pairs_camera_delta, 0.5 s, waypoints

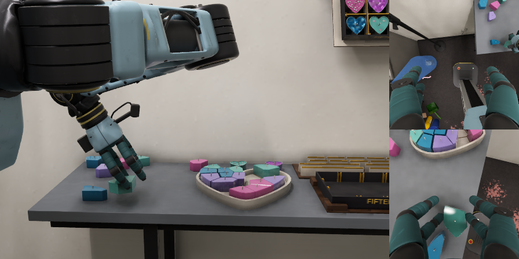R -133 94 883, 50 82 29, 21 21 -96, 53, tips 19 -34 131, 19 35 131, -19 28 131, -19 -27 131. L -519 -182 769, 5 91 40, 98 3 -19, 112, tips 19 66 131, 19 -66 131, -19 -66 131, -19 66 131. Base. Camera 1197, -1 -98 -22

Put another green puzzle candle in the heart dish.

R: position x=+109 y=-37 z=+43 rotation rx=-0.1 ry=-10.4 rz=-2.3 thumb thumb_x=+0 thumb_y=+0 thumb_z=+0 index index_x=+0 index_y=+0 index_z=+0 middle middle_x=+0 middle_y=-9 middle_z=-2 ring ring_x=+0 ring_y=+10 ring_z=-2 | L: position x=+0 y=+0 z=+0 | base forward=+0 left=+0 turn_left=+0.0
